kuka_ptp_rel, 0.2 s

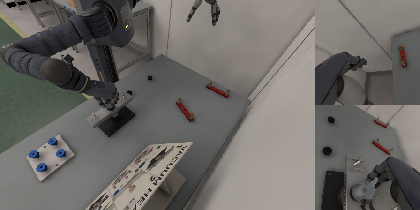R joints 103 135 -90 119 115 -78 -50, 223 -508 125, 0 0 -100, 83 56 0, 18, tips 8 22 125, 16 66 125, 7 45 69, -10 41 63, -22 40 56. L joints 111 4 -79 85 -107 98 -102, 524 -85 312, 0 0 -100, -100 0 0, 96, tips 15 12 123, 21 -106 124, 4 -106 125, -13 -107 122, -28 -104 102. Torso joints 622. Base. Camera 486 -830 587, -12 61 -78, 97 23 3

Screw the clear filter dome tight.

R: PTP_REL {A1 -0.02, A2 -0.31, A3 -0.22, A4 -0.29, A5 -0.06, A6 0.11, A7 -0.02}
R: GRIP(25.5)
R: SET_thumb({thumb_x -1.4, thumb_y -3.9, thumb_z -0.6})
R: SET_index({index_x 1.4, index_y 3.5, index_z -0.1})
L: PTP_REL {A1 -0.08, A2 -0.25, A3 -0.12, A4 -0.51, A5 -0.08, A6 -0.14, A7 -0.25}
